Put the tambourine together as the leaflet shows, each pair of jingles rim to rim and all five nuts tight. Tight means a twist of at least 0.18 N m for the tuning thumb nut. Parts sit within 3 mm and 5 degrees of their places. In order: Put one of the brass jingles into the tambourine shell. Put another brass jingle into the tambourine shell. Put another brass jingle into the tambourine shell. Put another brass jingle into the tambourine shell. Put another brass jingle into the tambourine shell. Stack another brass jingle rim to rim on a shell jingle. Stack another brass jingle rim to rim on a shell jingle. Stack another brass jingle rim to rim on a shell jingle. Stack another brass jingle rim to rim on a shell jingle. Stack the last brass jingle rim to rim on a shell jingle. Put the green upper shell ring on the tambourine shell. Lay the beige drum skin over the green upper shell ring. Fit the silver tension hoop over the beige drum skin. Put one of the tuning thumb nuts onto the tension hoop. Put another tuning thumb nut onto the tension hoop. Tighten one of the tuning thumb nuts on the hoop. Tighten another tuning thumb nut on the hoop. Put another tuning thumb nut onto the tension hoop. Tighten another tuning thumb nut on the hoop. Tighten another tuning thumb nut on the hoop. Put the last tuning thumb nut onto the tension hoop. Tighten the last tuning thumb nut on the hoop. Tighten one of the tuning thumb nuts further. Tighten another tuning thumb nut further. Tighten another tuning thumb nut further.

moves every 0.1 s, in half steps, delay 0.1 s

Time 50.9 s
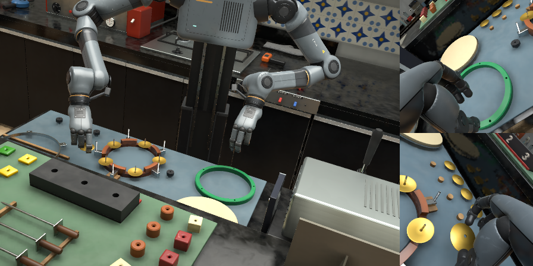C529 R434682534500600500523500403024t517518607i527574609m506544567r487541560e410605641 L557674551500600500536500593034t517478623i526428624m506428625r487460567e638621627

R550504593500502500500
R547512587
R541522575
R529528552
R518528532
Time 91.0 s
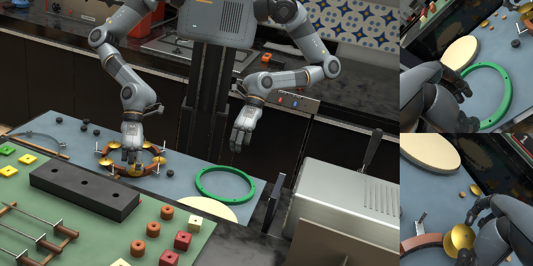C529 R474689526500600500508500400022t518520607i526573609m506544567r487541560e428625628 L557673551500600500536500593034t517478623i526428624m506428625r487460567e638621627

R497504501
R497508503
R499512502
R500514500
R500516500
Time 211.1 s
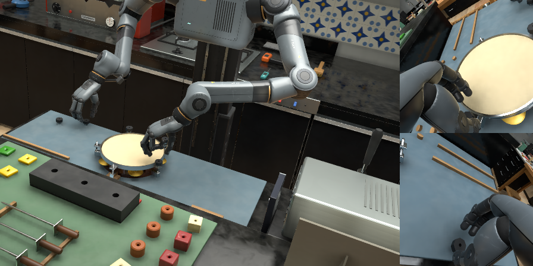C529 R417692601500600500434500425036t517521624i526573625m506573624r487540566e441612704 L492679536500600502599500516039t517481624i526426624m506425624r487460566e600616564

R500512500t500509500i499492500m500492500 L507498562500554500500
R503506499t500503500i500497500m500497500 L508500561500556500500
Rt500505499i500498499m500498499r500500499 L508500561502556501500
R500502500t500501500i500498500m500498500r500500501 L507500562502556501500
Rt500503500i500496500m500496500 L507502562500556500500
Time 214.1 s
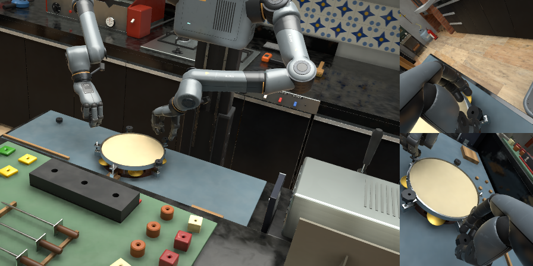C529 R431676566499600500562501421018t517530623i525564624m506565625r486542557e402582659 L495680567500600500572500431039t517481624i526426624m506425624r487460566e595608557

R512498479499436497500
R512498479501436498500
R510498478501436498500
R508500477500438500500
R508502477500438500500
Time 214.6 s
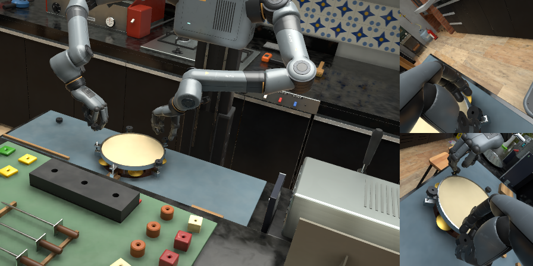C529 R434676560500600500596500471018t517530623i525564624m506565625r486542557e404592645 L495680567500600500572500431039t517481624i526426624m506425624r487460566e595608557

R509502480500436500500
R509504480500438500500
R509506480502438501500
R507506479502438501500
R507506479500440500500e533504431
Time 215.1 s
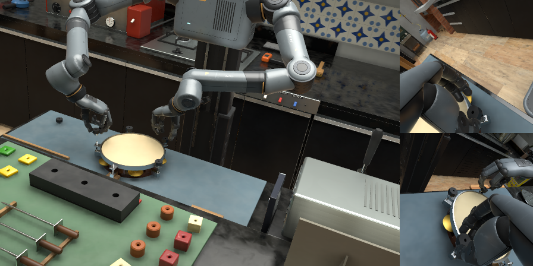C529 R436677555501600500595499531018t517530623i525564624m506565625r486542557e411599626 L495680567500600500572500431039t517481624i526426624m506425624r487460566e595608557

R509510480499448502500e531500440
R508512482499460502500
R504508491499478502500
R501502498
hold
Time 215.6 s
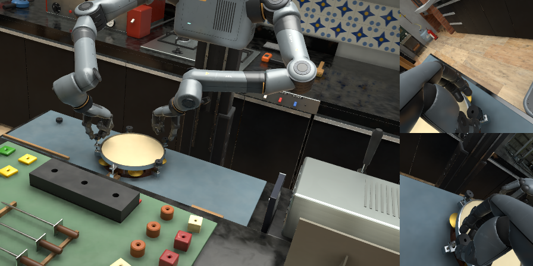C529 R438679550500600500574500567018t517530623i525564624m506565625r486542557e419600612 L495680567500600500572501431039t517481624i526426624m506425624r487460566e595608557

R499498502500500500500
hold
R501500498
R502504501
R500504504
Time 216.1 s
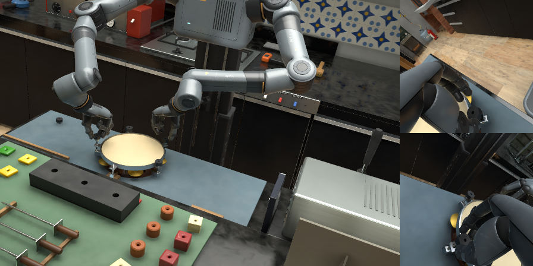C529 R438679550500600500574500567018t517530623i525564624m506565625r486542557e419600612 L495680567500600500572501431039t517481624i526426624m506425624r487460566e595608557

R498504504
R499504502
R500506500
R500506500
R500506500
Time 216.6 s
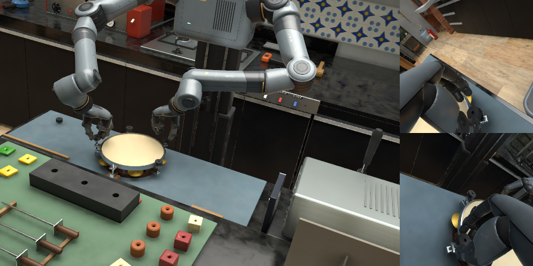C529 R438680550500600500574500567018t517530623i525564624m506565625r486542557e419601612 L495680567500600500572500431039t517481624i526426624m506425624r487460566e595608557

R500508500
R500508500
R502508501t500508498m500494497
hold
hold
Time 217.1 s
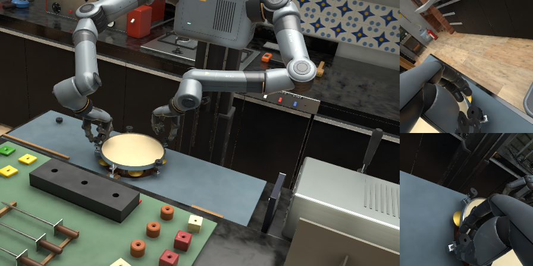C529 R438683550500600500574500567018t517530623i525564624m506564625r486542557e420602612 L495680567500600500572501431039t517481624i526426624m506425624r487460566e595608557

R500498500
hold
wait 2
R500498500500522500500 L500504500500488500500t500496500i500504500m500504500
R499498502500546500500 L500508500498472499500i500501500m500501500
R501500503500572500500 L502512501498458499500t500498500i500501500m500501500
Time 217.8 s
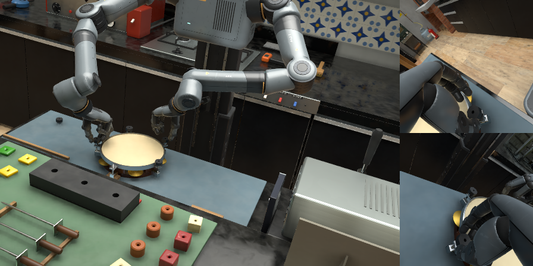C529 R438683550500600500578500562018t517530623i525564624m506564624r486542557e419602613 L495681567500600501575500434038t517480624i526426624m506426624r487460566e596608557

R501500503500594500500t500507498m500495498 L499512502500448500500t500499500m500501500
R501500503500602500500t501508498e460492585 L499512502499442502500t500495499i500503500m500503500r500500499
R502500501500602500500 L498510499497440501500t501500500i500499500m500500501r500500501
R502500501500604500500 L498506499497440501500t500496500i500502500m500501500r500500499
R500500500499602502500t501509498 L498502499499442502500t500493499i500503500m500503499r500500497
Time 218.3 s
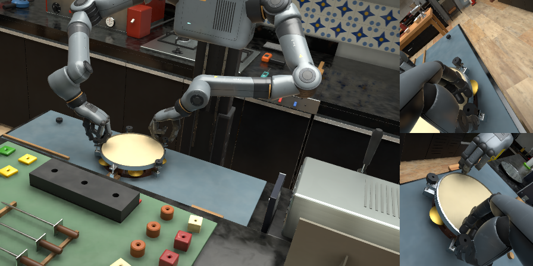C529 R438683551500600501598501483018t516530623i525564624m506564624r486542557e410601632 L495684567501600500597499476031t517476623i526429624m506429625r487460566e604616567

R499502502499592502500 L500502500499448502500t500490498i500505499m500505498
R501502503498580499500e495500559 L500502500497454501500t500503500i500500501m500500501r500500502
R504502502498576499500e510528561 L496500498497456501500i500498501m500498501r500500503
R504500502499578502500 L496500500498454499500t501507501
R504500500499578502500 L497500501498454499500t501503501
